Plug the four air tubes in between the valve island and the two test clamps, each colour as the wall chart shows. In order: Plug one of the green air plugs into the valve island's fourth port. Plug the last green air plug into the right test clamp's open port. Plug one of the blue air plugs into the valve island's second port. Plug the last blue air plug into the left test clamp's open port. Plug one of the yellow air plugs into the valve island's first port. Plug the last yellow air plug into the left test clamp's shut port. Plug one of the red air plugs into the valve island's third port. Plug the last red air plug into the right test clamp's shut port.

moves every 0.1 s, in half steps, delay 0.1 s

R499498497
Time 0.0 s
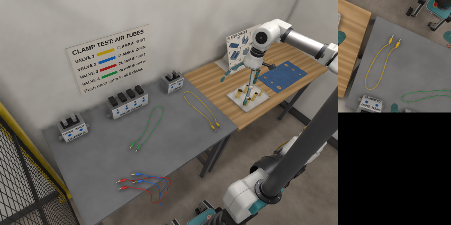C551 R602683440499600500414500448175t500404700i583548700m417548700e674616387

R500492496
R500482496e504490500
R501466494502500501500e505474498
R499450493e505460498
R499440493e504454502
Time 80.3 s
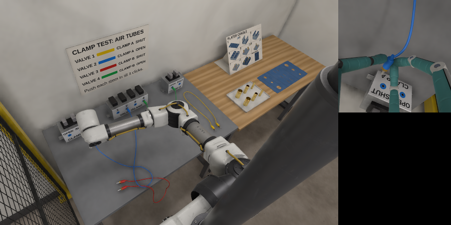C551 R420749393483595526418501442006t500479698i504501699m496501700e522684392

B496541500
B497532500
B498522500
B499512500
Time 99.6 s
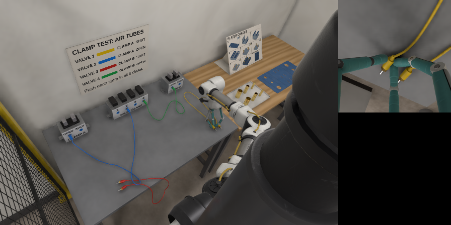C551 R591770446517595475582500558006t500480698i503502699m495501700e604679375

R499446497
R499438494
R499436494
R499440494
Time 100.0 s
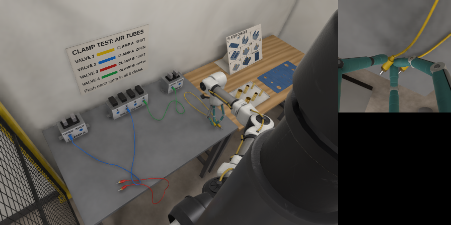C551 R591762446517595476582500558006t500480698i503502699m495501700e605676375

R498450496
R498464496
R499478497
hold
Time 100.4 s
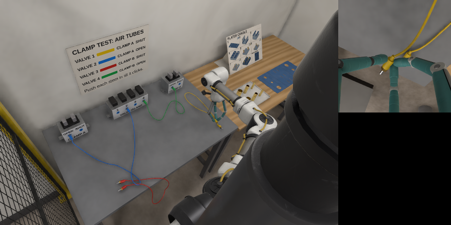C551 R591754446517595476582500558006t500480698i503502699m495501700e607674374

hold
hold
hold
hold
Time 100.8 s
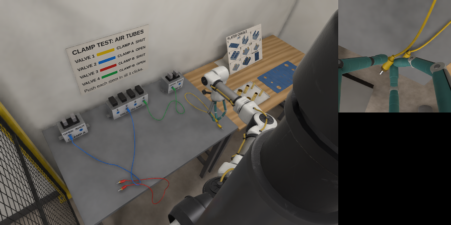C551 R591753446517595475582500558006t500480698i503502699m495501700e607674374

R498496496
R496496495
hold
hold
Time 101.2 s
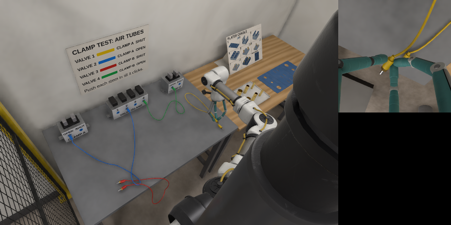C551 R591753446517595475582500558006t500480698i503502699m495501700e607674374

hold
hold
hold
hold
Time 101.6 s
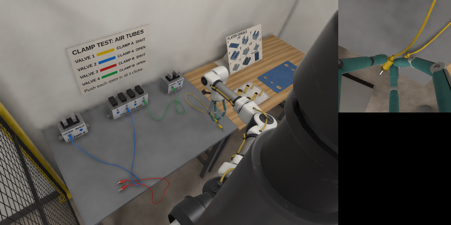C551 R591753446517595475582500558006t500480698i503502699m495501700e607674374

hold
hold
R500492496
R500486496
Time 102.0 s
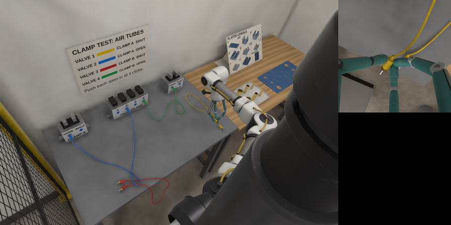C551 R591753446517595475582500558006t500480698i503502699m495501700e607674374

R498476496
R493470496502496501500
R473472494502482501500
R451480492500466500500
